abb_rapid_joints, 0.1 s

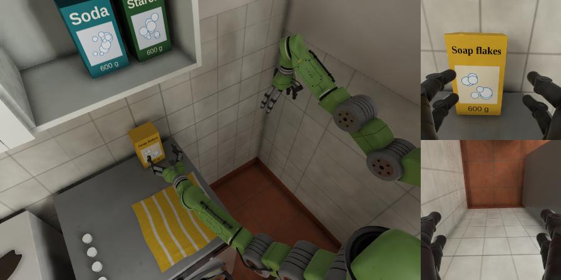R joints 0 57 42 13 121 147 31, 681 -197 254, 0 0 -100, 0 100 0, 126, tips 18 -74 147, 18 74 147, -18 74 147, -18 -74 147. L joints 15 27 -1 66 72 -19 27, 806 320 126, 100 -1 -7, -1 -100 0, 93, tips 18 55 147, 18 -54 147, -18 -54 147, -18 54 147. Torso joints 719. Camera 158 479 1000, 53 -33 -78, -55 -83 -3
T_ROB_R: MoveAbsJ [0.0,56.9,42.4,13.0,120.9,146.8,30.9], vmax, fine, tool0;
T_ROB_R: g_MoveTo 126.1;
T_ROB_R: Set_thumb [18.4,-73.8,146.7];
T_ROB_R: Set_index [18.4,73.6,146.7];
T_ROB_R: Set_middle [-18.4,73.6,146.7];
T_ROB_R: Set_ring [-18.4,-73.6,146.7];
T_ROB_L: MoveAbsJ [14.7,26.7,-0.7,66.4,72.1,-18.8,27.3], vmax, fine, tool0;
T_ROB_L: g_MoveTo 93.5;
T_ROB_L: Set_thumb [18.4,55.4,146.8];
T_ROB_L: Set_index [18.4,-54.0,146.9];
T_ROB_L: Set_middle [-18.4,-53.8,146.9];
T_ROB_L: Set_ring [-18.4,53.7,146.9];
Set_torso [718.7];

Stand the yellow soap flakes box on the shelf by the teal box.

T_ROB_L: g_MoveTo 97.1;
T_ROB_L: Set_thumb [18.4,56.4,146.4];
T_ROB_L: Set_index [18.4,-57.0,146.2];
T_ROB_L: Set_middle [-18.4,-56.9,146.2];
T_ROB_L: Set_ring [-18.4,56.9,146.2];
